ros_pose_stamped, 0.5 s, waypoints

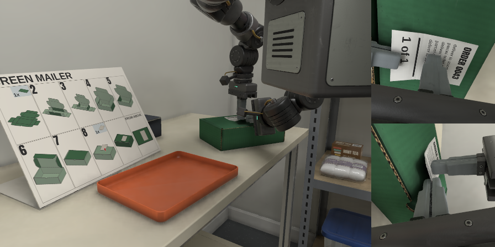R 583 50 92, 96 12 -27, 26 8 96, 1. L 638 66 89, 2 0 -100, 95 30 2, 0. Base. Camera -357 344 308, 97 -8 -23, -8 -100 -1
right_pose: {position: {x: 0.5832, y: 0.0504, z: 0.0921}, orientation: {x: 0.511, y: 0.611, z: 0.444, w: 0.410}}
right_gripper: {position: 0.0008}
left_pose: {position: {x: 0.6378, y: 0.0663, z: 0.0890}, orientation: {x: 0.593, y: 0.805, z: 0.008, w: 0.009}}
left_gripper: {position: 0.0000}
base: {forward: 0.0000, left: 0.0000, turn_left: 0.000}

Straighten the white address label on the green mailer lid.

right_pose: {position: {x: 0.5829, y: 0.0505, z: 0.0944}, orientation: {x: 0.511, y: 0.607, z: 0.449, w: 0.411}}
right_gripper: {position: 0.0161}
left_pose: {position: {x: 0.6381, y: 0.0664, z: 0.0815}, orientation: {x: 0.593, y: 0.805, z: 0.009, w: 0.010}}
left_gripper: {position: 0.0003}
